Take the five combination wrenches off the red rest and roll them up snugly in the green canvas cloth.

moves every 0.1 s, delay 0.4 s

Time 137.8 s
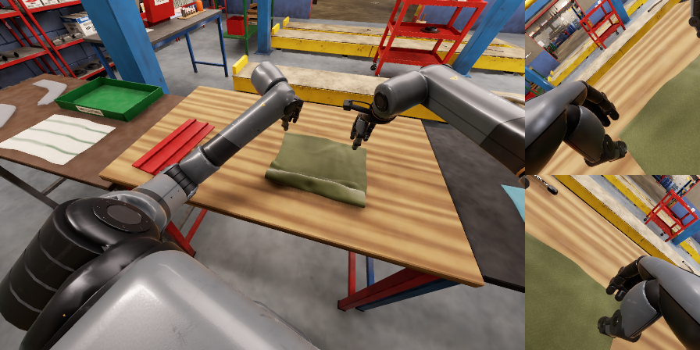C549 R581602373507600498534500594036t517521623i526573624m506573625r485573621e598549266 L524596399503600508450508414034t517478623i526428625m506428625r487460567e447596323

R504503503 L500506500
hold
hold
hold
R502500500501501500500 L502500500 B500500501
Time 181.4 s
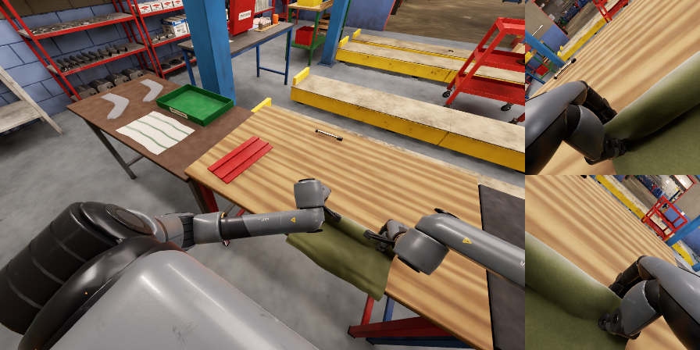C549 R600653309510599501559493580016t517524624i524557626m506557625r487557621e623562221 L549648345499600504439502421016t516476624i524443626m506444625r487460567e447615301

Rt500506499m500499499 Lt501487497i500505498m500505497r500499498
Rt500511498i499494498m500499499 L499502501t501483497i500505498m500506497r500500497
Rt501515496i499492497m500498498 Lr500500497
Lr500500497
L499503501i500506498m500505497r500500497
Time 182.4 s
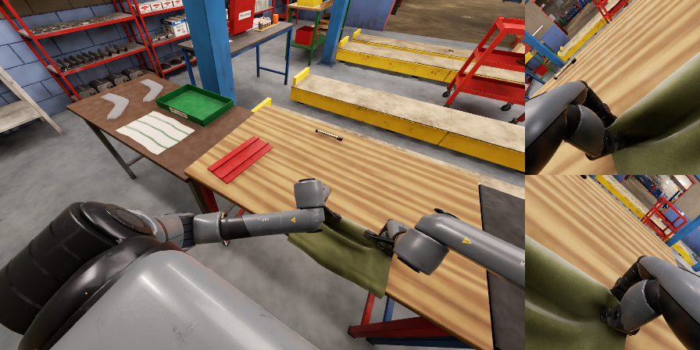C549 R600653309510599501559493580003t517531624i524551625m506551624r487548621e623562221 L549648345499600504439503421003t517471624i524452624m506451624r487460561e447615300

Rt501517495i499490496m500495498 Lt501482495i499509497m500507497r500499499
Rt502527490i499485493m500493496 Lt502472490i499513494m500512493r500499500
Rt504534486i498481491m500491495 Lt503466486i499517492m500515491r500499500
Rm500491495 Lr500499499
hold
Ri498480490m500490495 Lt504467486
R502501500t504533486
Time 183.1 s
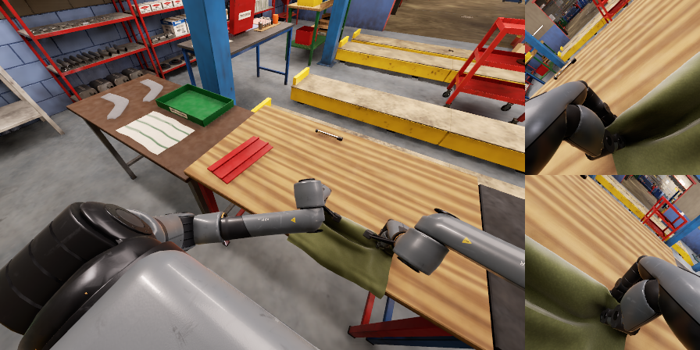C549 R600653309510599501559493580003t517531624i524549624m506551624r487548621e623562221 L549648345499600504439503421002t517470624i524451625m506451625r487458558e447615300

R502500500 L499501502
R502498501 L499499502
R502496502 L500497503
R503495503t504533486 L501495504
R504494503 L502494504
R504494503 L502494504
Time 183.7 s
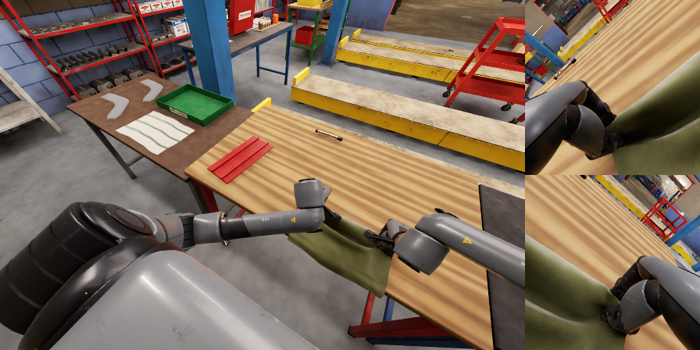C549 R600653309510599501559493580002t517532624i524550625m506551625r487548621e623562221 L549648345499600504439503421001t517469624i524450625m506452624r486457557e447615300

R503494504 L502494504
R502494504 L502494504
R501496502
hold
hold
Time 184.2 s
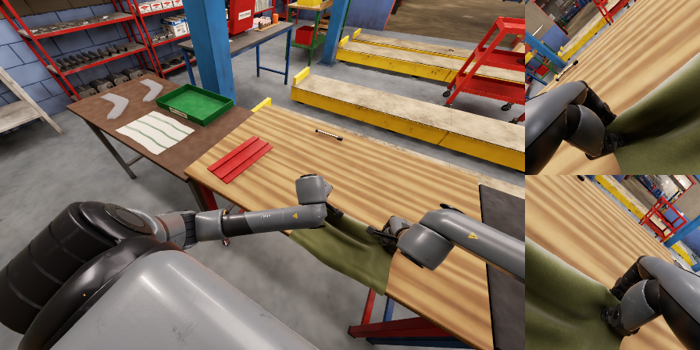C549 R601650311511599501559493580002t517532624i524551625m506551625r487548621e623560221 L550645346498600504439503421001t517469624i524450625m506452624r486457557e448615301

hold
hold
hold
hold
hold
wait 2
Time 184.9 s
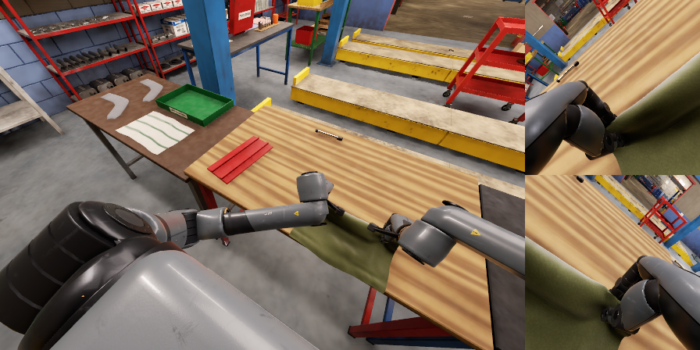C549 R602649311511599501559493580002t517533624i524551625m506551625r487548621e623560221 L551644347498600504439502421001t517469624i524450625m506452624r486457557e449614302

hold
R501498501 L501498502
R503497503 L502497504
R505497506 L504496506
R506496508 L506496508
R507495510 L507495510
R507494511 L508494511
R508494511 L508493512
R508494510 L507494512
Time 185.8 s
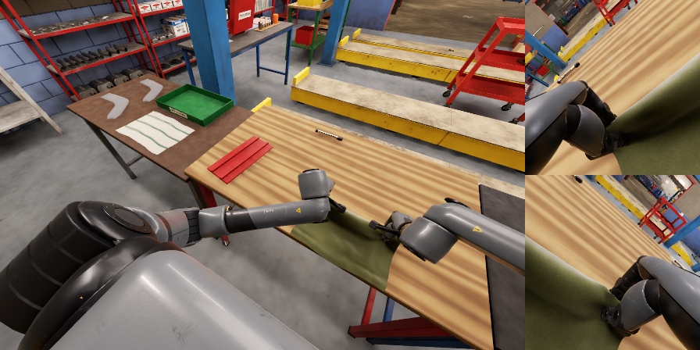C549 R603648313511599501559493580002t517533624i524551625m506551625r487548621e623560222 L552643349498600504439503421001t517468624i524450625m506452624r486457557e450614303

R508494511 L507493511500500499500
R508494511 L507493511
R508493511 L508492511
R508493511 L508493511
R508493511 L508493511
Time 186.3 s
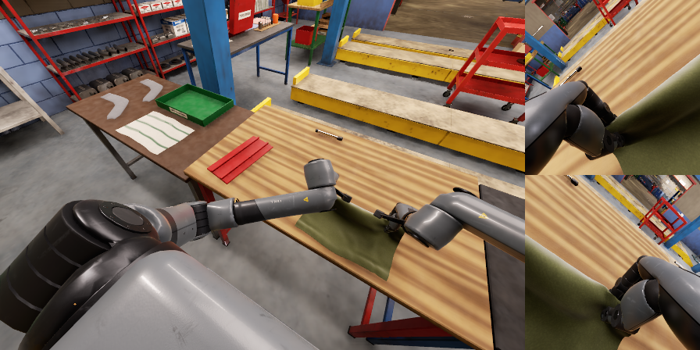C549 R607645319511599501559493580002t517533624i524551625m506551625r487548621e622559224 L557640355498600504439502421001t517468624i524450625m506452624r486457557e455612307

R508493511 L508493511
R508492511 L507492511
R508492511 L506492511
R507492510 L506492510
R507491510 L507490510
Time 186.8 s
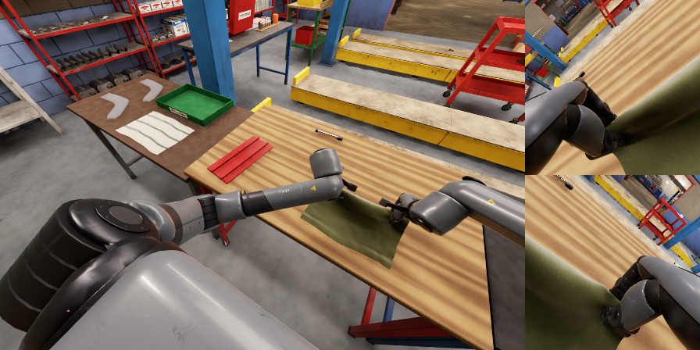C549 R612642326511599501559493580002t517533624i524551625m506551625r487548621e622558227 L561637361499600504439503421001t517468624i524450625m506452624r486457557e460609310

R508490510 L507490510
R507490510 L507491510
R507490510 L506491509
R507490510 L506490509
R506490509 L506490509e506491508
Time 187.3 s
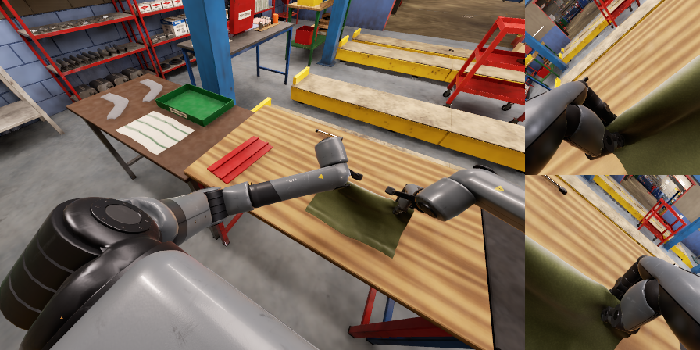C549 R616638332511599501559493580002t517533624i524551625m506551625r487548621e621557230 L565632367499600504439503421001t517468624i524450625m506452624r486457557e466606313

R507490509 L506490509
R508490509 L506489510
R507490508 L507489509
R507489508 L507488509
R506489509 L506489509
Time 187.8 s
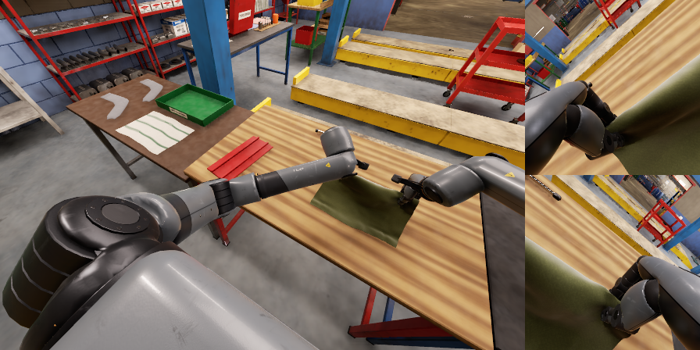C549 R620633337511599501559493580002t517533624i524551625m506551625r487548621e620556233 L569627373499600504439503421001t517468624i524450625m506452624r486457557e470602316

R506489509 L505488509
R506489508 L505489509
R506488508 L505488509
R506488508 L505488508
R505488506 L504488507
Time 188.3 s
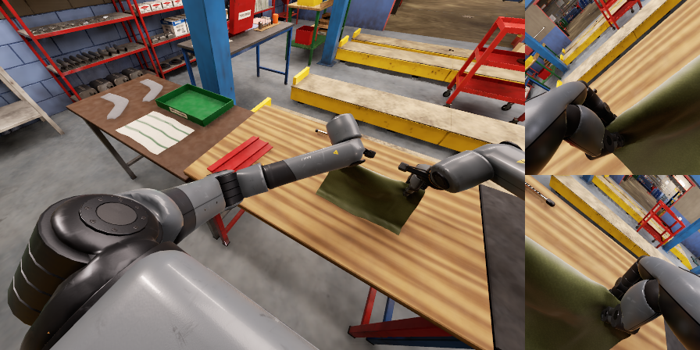C549 R623627342511599501559493580002t517533624i524551625m506551625r487548621e619555236 L573622378499600504439503421001t517468624i524450625m506452624r486457557e475597319

R505487505 L504487507
R504487505 L503488506
R503488505 L503489504
R503491503 L502492502
R502494501 L501494502
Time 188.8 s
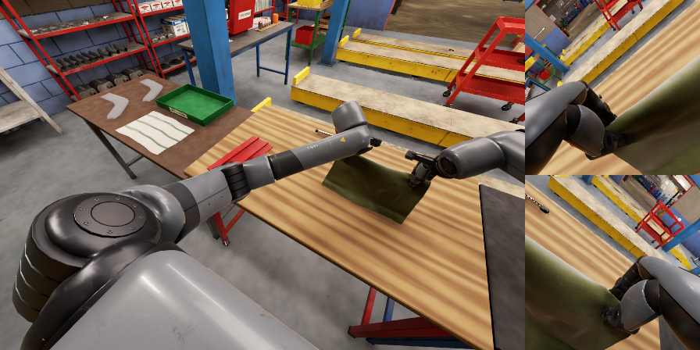C549 R626621346511599501559493580002t517533624i524551625m506551625r487548621e618553238 L576616382499600504439503421001t517468624i524450625m506452624r486457557e480593321

R501497500
R500498500
hold
hold
hold
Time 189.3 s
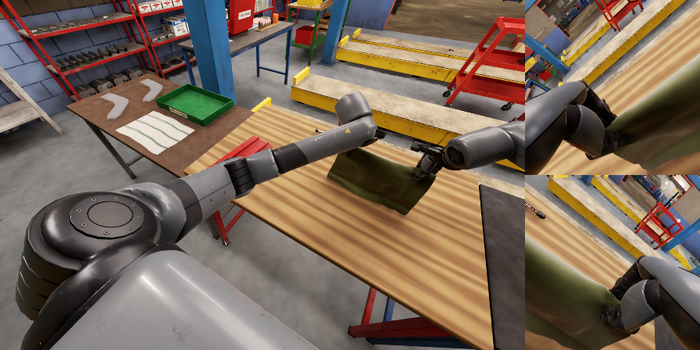C549 R628617349511599501559493580002t517533624i524551625m506551625r487548621e618552240 L577612384499600504439503421001t517468624i524450625m506452624r486457557e482589323

R500499499
hold
hold
hold
hold
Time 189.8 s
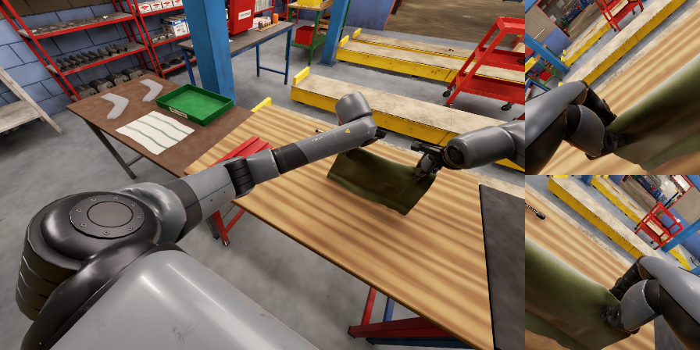C549 R628617349511599501559493580002t517533624i524551625m506551625r487548621e618552240 L577612384499600504439503421001t517468624i524450625m506452624r486457557e482589323

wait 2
R499501498 L498500498
R498502496 L497501497
R496504494 L496504495
R495505492500500501500 L494505492
R494507490 L493506490501500500500
R493507489 L492507490
R492507489 L492506490
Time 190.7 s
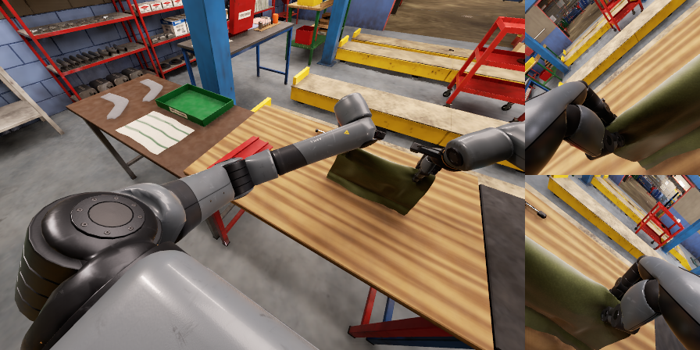C549 R627617348511599501559493580002t517533624i524551625m506551625r487548621e618552239 L576612383499600504439503421001t517468624i524450625m506452624r486457557e482590322

R492506489 L491506489
R492507489 L491506489
R493507488 L491506489
R493507488 L492506488
R493506488 L491506488
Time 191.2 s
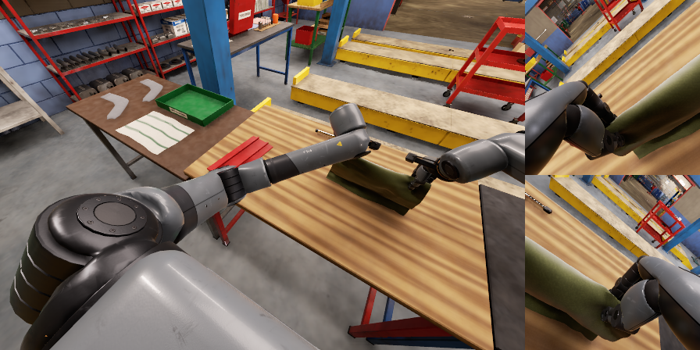C549 R624622343510600501559493580002t517533624i524551625m506551625r487548621e619552236 L573616378499600505439504421001t517468624i524450625m506452624r486457557e477595321

R492506488 L491506489
R492507487 L492506489
R492508488 L492507489
R493507489 L492507489e490504497
R493507489 L493508489
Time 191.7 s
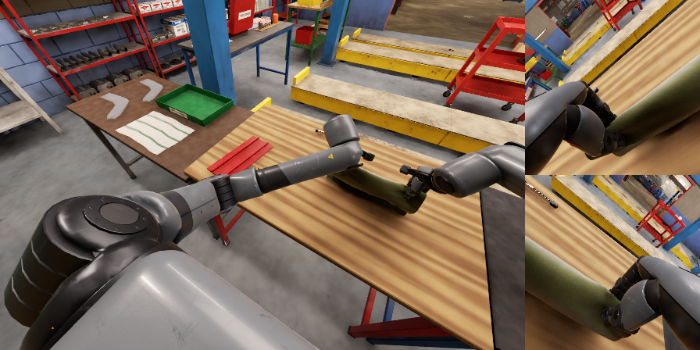C549 R620626337510600501559493580002t517533624i524551625m506551625r487548621e621552232 L568620372499600505439504421001t517468624i524450625m506452624r486457557e471600318

R492508489 L493508490
R493509489 L492509490
R494509490 L493508490
R494509490 L493510490
R494508491 L493509491
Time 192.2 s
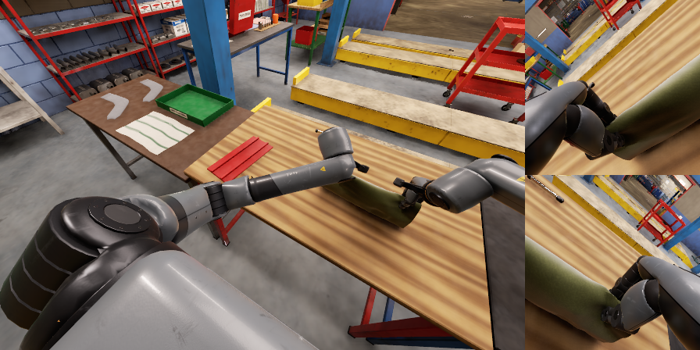C549 R615630330510600501559493580002t517533624i524551625m506551625r487548621e622553228 L564624366499600505439504421001t517468624i524450625m506452624r486457557e466604316

R494508491 L493509492
R495507492 L494508493
R496505494 L495506495
R498503496 L496503497
R499502498
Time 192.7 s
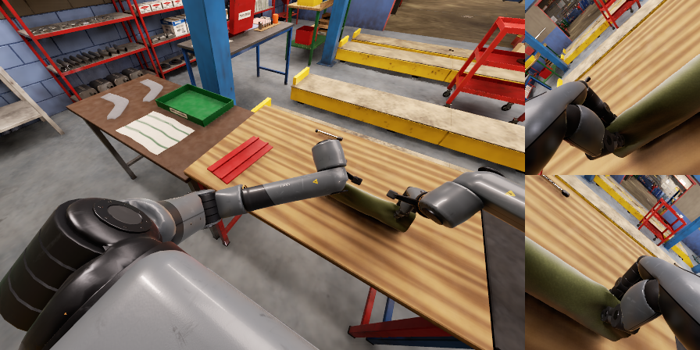C549 R612635325510600501559493580002t517533624i524551625m506551625r487548621e622555226 L561630361499600505439504421001t517468624i524450625m506452624r486457557e461607312

Li498519491
hold
hold
R499500499 L499500499
R498502497 L498502498
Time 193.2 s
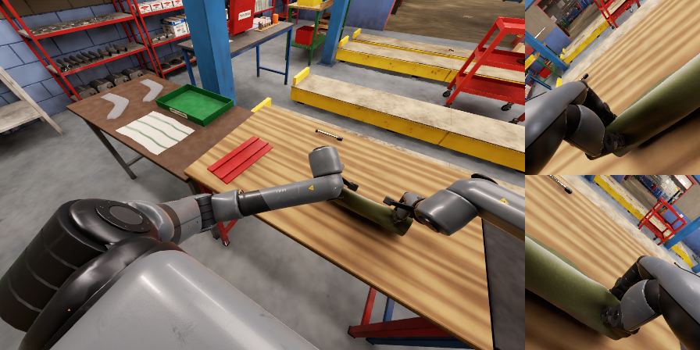C549 R610638323510600501559493580002t517533624i524551625m506551625r487548621e623556225 L559632359499600505439504421001t517468624i524450625m506452624r486457557e459609310

R496504495 L497505496
R495506493 L496506494
R494508492 L494508493
R493508492 L493510492499500500500
R493509492 L494511492
R494510491 L494511492
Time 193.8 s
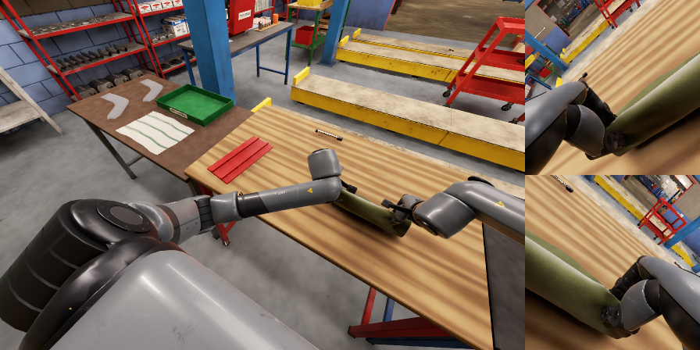C549 R609640322510600501559493580002t517533624i524551625m506551625r487548621e623556224 L558634357499600505439504421001t517468624i524450625m506452624r486457557e458610309

R494510491 L494510491
R494509491 L494509491
R495509492500500499500 L494510492
R495509492 L493510492
R494508492 L494509493
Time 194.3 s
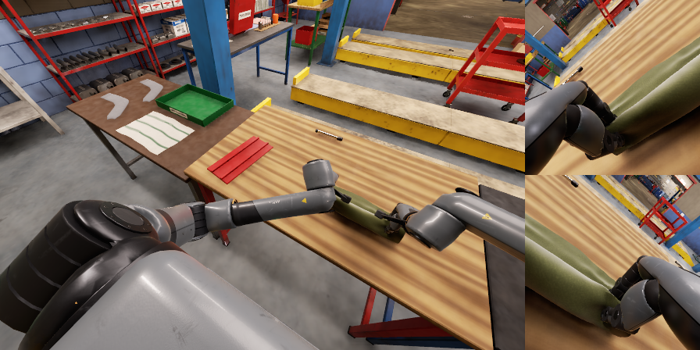C549 R606645317510600501559493580002t517533624i524551625m506551625r487548621e623558223 L555640353499600504439503420001t517468624i524450625m506452624r486457557e454612306

R494507492 L495507494
R496505494 L496505495
R497504496 L497503496
L498502498
hold
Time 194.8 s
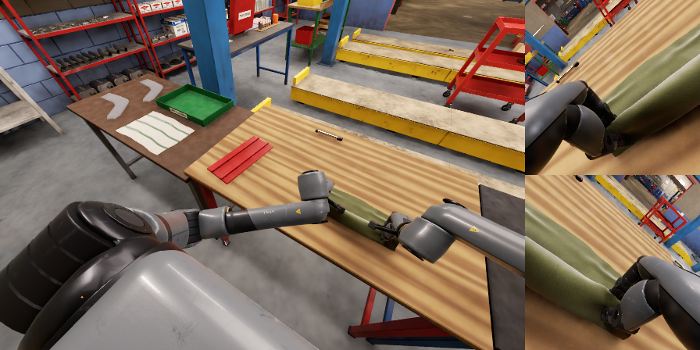C549 R603650313511599501559493580002t517533624i524551625m506551625r487548621e623561222 L552645349499600504439503420001t517468624i524450625m506452624r486457557e450614302

L499500500
hold
hold
hold
R500500499t503528488i499483492m500493496r500503500 L500501500t503471489i499514494m500511493
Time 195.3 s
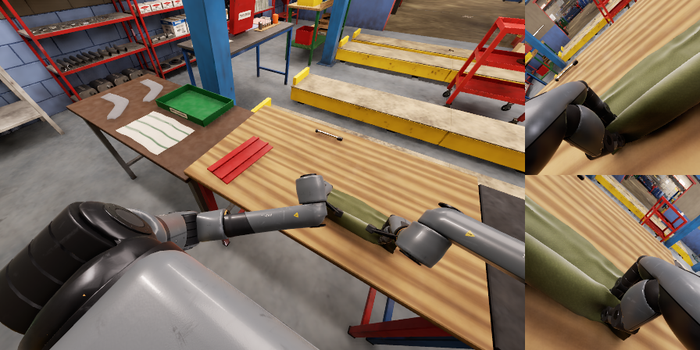C549 R602651312511599501559493580002t517533624i524551625m506551625r487548621e623561222 L551646348499600504439503420001t517468624i524450625m506452624r486457557e449615301

R500501499t501510496i500502499m500508499r499511501 Lt501490496i500497500m500493499r500501504
Rt500488500i502519501m500521500r498527501 Lt500512500i502480501m500474501r500501505
Rt500479500i503527499m500523500r497529500 Lt499521501i503472500m500471501r500503507
R500499500t500475501i502525499r498520499 Lt499523501i503474499m500477500r500501507
R500498501t500487500i501514499m500512500 L500499499t500512500i501486499
R500496501t500496500r500503499 L500497499t500503499
R500494500 L500494500
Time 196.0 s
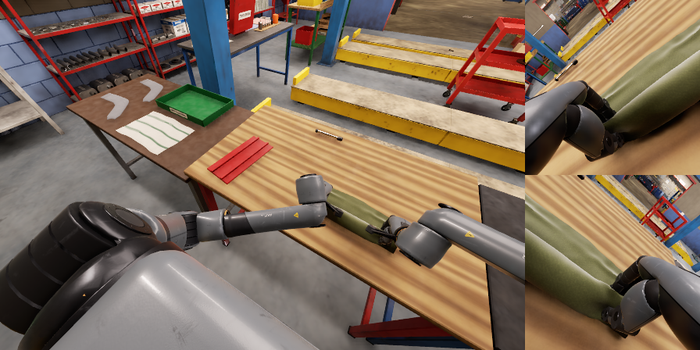C549 R602652312511599501559493580018t517529623i525562626m506565625r486567623e623562222 L551647348499600504439503420018t517472623i525438626m506435625r487459561e449615301

R500491499m500501500 L500491500e500497506
R500489500i500499500 L500488500
R500487500 L500486500
R500486500 L500484500
R501486501 L501485500
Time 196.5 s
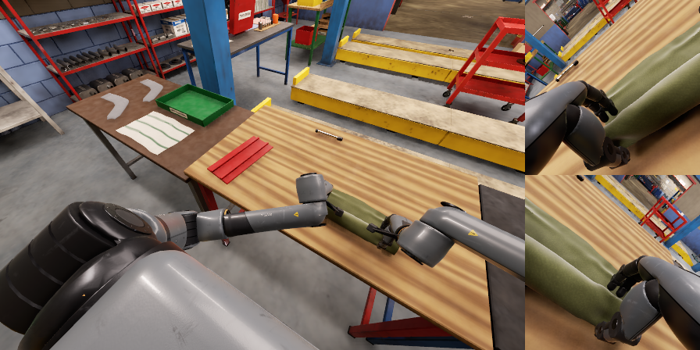C549 R602650312511599501559493580053t517512623i527581625m506581625r484581621e623561221 L551645347499600504439503420052t517488623i527419625m506419625r487459567e449615301

R501487502 L501487501
L501492501
R500498500
hold
hold
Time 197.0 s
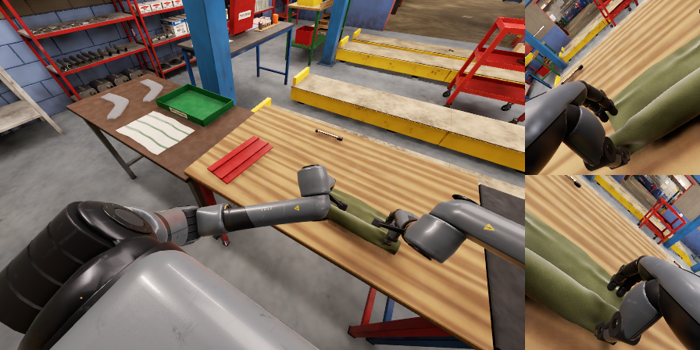C549 R602642312511599501559493580052t517512623i527581625m506581625r484581621e623557220 L551637348499600504439503420052t517488623i527419625m506419625r487459567e449613304

R501499502t500503500i500497500m500497500r500497500 L502500502t500496500i500503500m500503500
R503499505t500505500i500495500m500495500r500495500 L504500505t500494500i500505500m500505500
R505498508500499501500i500495500m500494500 L507499509500500501500t500494500i500505500m500505500
R507498511t500504500i500495500m500494500r500495500 L509498511i499505500m500505500
R509499512t500504500i500496500m500495500r500495500 L511499513t500497500i500505500m500505500
R510501513t500504500 L513500515t500501500i500501500m500501500
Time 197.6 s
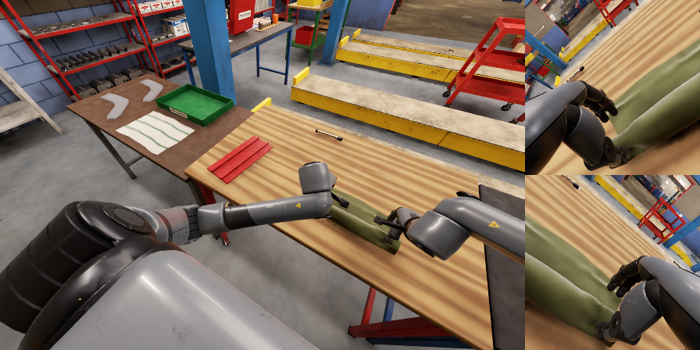C549 R603641313511599501559493580049t517513624i526579625m506580625r484580621e624556220 L552636349499600504439503420049t517486623i527420625m506420625r487459567e450613305

R510503514t499500500i500499500m500499500 L513501516499500500500t500494499i500504499m500503499r500500499
R510505514499500501500t500504499i500497499m500498499 L512504516t500499500i500501500m500501500
R510508513t500501500i500499500m500500499 L512507515t500497500i500503500m500502500
R509509512t500503500i500499500m500499500 L511509514t501492499i500505499m500505499r500500498
R507510510t500506499i500497500m500499500 L508510511t500499500i500501500m500501500r500500501
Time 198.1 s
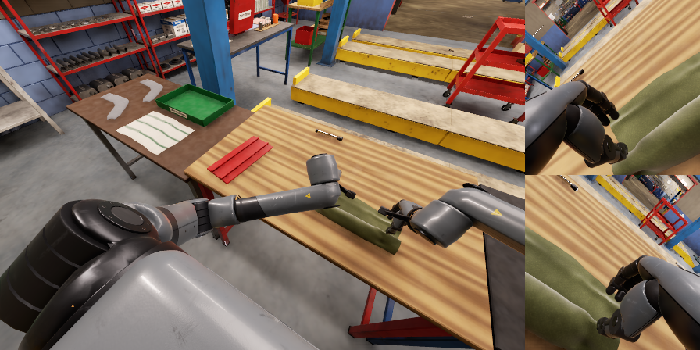C549 R607641319510600501559494581036t517520624i526573625m506572625r485573621e623556223 L558636355498600504439502420038t517481623i526426625m506427624r487459567e456611308

R505510507t499500500i500501500m500501500 L506510509t500502501i500498501m500498501
R503508505t500498500m500501500 L504509506i500497501m500497501
R502505503t500497501 L503506503i500498500
R501502501 L501503501
L500501501
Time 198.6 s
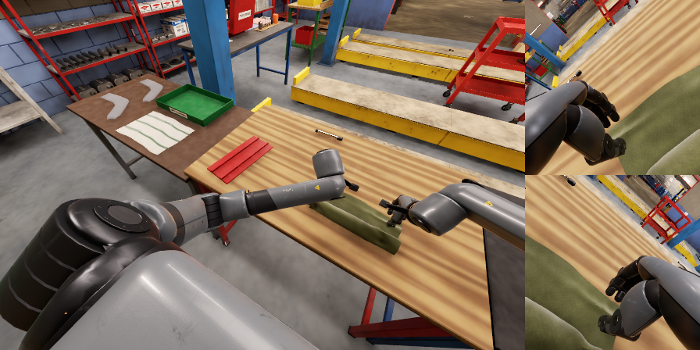C549 R612646326509600500559495581029t517524623i526570624m506571624r485572621e621559227 L563640363498600503439501421028t517475623i526431624m506430624r487459566e463609310

R500500500
hold
hold
R500501500 L500500500
R500502500 L500502500
R500503500 L500504499
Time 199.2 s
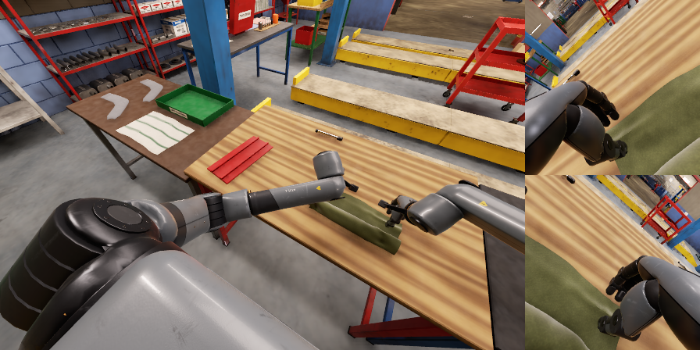C549 R613648327509600500559495581034t517521624i526572624m506572624r485572621e621561229 L564643364498600503439501421034t517478624i526428625m506428625r487459567e465608311

R499504500 L499505499
R499506499500501499500 L500505500
R500507499 L500506500
R500506499 L500506500
R500505499 L500506499
R500503500 L500504499
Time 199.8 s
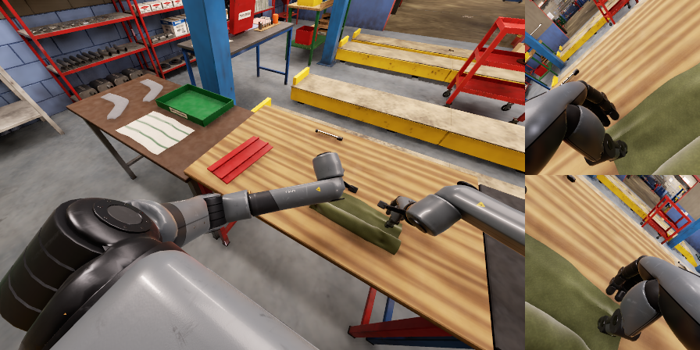C549 R613649327509600500559495581034t517521624i526572624m506572624r485572621e621562229 L564644364498600503439501421034t517478624i526428625m506428625r487459567e465609310

R500502500 L500503500
hold
hold
hold
R499501500 L500501499
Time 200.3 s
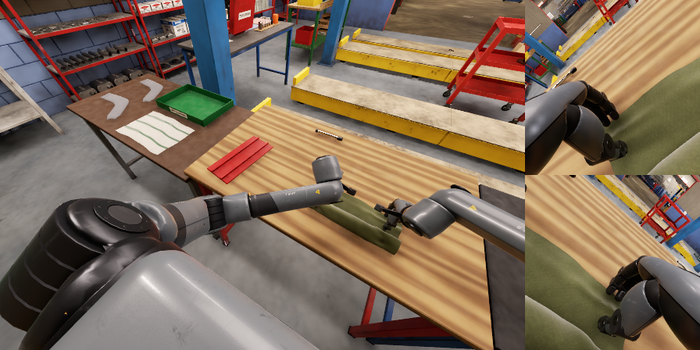C549 R613652326510600500559494580034t517521624i526572624m506572624r485572621e620563230 L564647364498600503439501420034t517478624i526428625m506428625r487459567e465609309

R499503500 L500502499
R500504500 L500504500
R500504500 L500505500
R500505499 L499506500
hold
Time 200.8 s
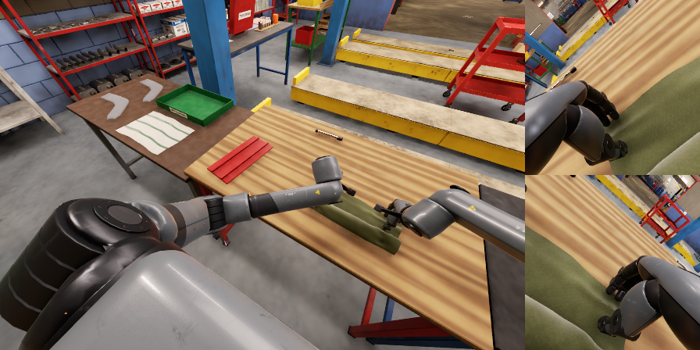C549 R613653327510600500559494580034t517521624i526572624m506572624r485572621e620564230 L564648364498600503439501420034t517478624i526428625m506428625r487459567e465609309

R501506500
hold
L500507501t500501500
hold
hold
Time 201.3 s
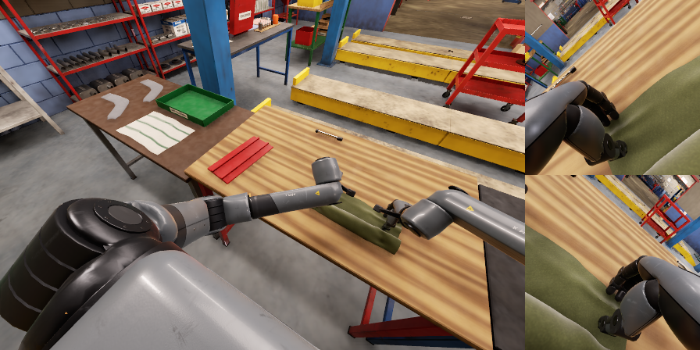C549 R613653327510600500559494580034t517522624i526572624m506572624r485572621e620564231 L565648365498600504439502421034t517478624i526428625m506428625r487459567e465609310

Ri500500501
Rm500501501
Rt501500500
hold
R501506500499500501500 L500506500
hold
Rm500501500
R500505499i500501500m500501500
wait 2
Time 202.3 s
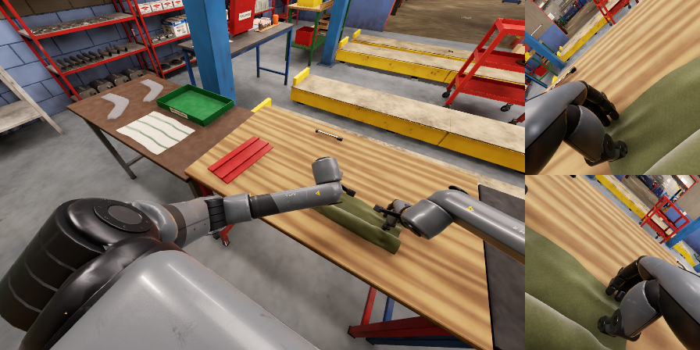C549 R613653327509600500559494580034t517521624i526571625m506572625r485572621e621564231 L565648365498600504439502420034t517478624i526428625m506428624r487459567e466609310

R500506500
Ri500501500
hold
Rm500501500 Lm500499500
Ri500501500
R500506499t500505500i500495500m500496500r500495500 L499507500t500495500i500505500m500505500
R499506497 L498506499m500504500
R498506496m500495500r500495500 L497506498t500495500i500505500m500505500
R498506496t500505500i499494500m500495500r500495500 L497507497t500495500i500505500m500505500
R498506496t500504500m500495500r500495500 L497506497t500495500i500505500
R498506496t500503500i499494500m500495500r500495500 L497506497i499505500m500505500
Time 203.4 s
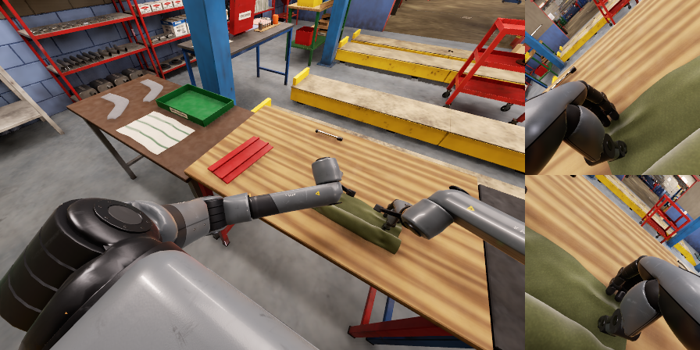C549 R613653327509600500559494580031t517523624i526570625m506570624r485570621e620564231 L565648364499600504439502421031t516477624i526430625m506430624r487459567e465610310

R498506495t500504500i499494500m500495500r500495500 L497506497t500496500i499506500m500505500
R498506495t500504500i499494500m500495500r500495500 L497507497t500496500i499506500m500505500
R498506495t500504500i499493499m500495500r500495500 L497507497t500496500i499506500m500505500
Rt500504500i499493499m500495500r500495500 Lt501496500i499506500m500505500
Rt500504500i499494500m500495500r500495500 Lt500496500i499507499m500505500
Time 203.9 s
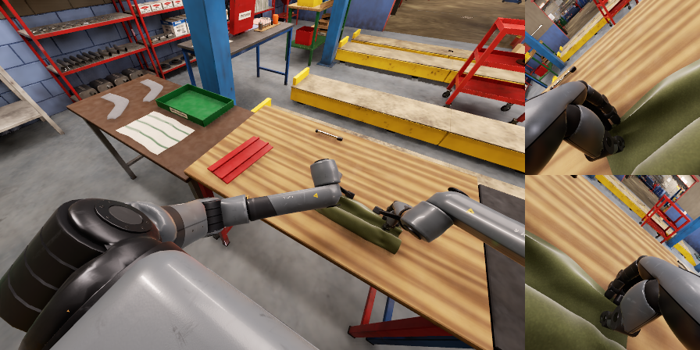C549 R611653325509600501559494580017t517529623i525563625m506562624r486562621e621564230 L564648363499600504439502421017t516470624i525436625m506437624r487459567e464610309

Rt500504500i500495500m500495500r500495500 L498506500t500495500i500501499m500505500
R501506499t500504500i499495500m500495500r500495500 Lt500495500m500505500
Rt500505500i499494499m500495500r500495500 L499506501t500495500m500505500
Rt500506500m500495500r500496500 Lt500494500m500505500
Rt500504499i500497499m500498499 Lt500493500
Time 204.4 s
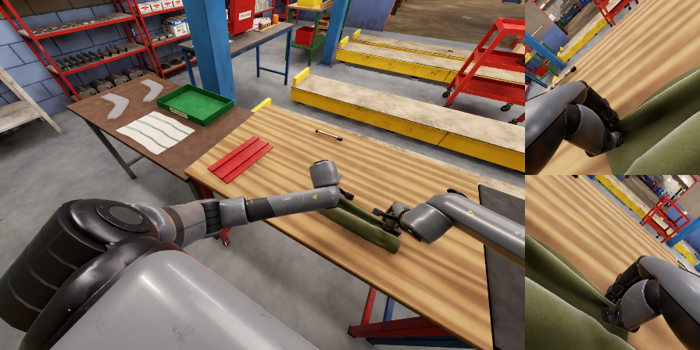C549 R611653324509600501559494580002t517536623i524555625m506555625r487554621e621564229 L563648362499600504439503421003t517464624i524445625m506445625r487459567e463611308

Rt501507498i500494498m500498499 Lt500494499m500501499
Rt501512496i499491497m500496498 Lt501491497i500503500m500504498r500500499
Rt501513496 Lt501486495i500505499m500507497r500500497
Lt501486495i500505499m500508497
Lr500500497
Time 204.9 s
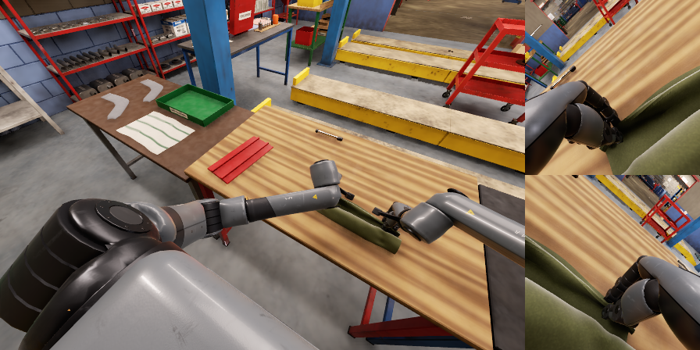C549 R611653325509600500559494580000t517537625i524552625m506551625r487548621e621564229 L563648362499600504439502421000t517462625i524443624m506449625r487459567e463611308

Lr500500497
Lr500500497
R501505498t502519493i499488495m500494497 L499506501t502480493i500506498m500510496r500500497
R501504498t503526489i499484493m500492496 L499504501t503473489i499510496m500513493r500500497
R500502497499500500500t503527489 L498501500t503472488
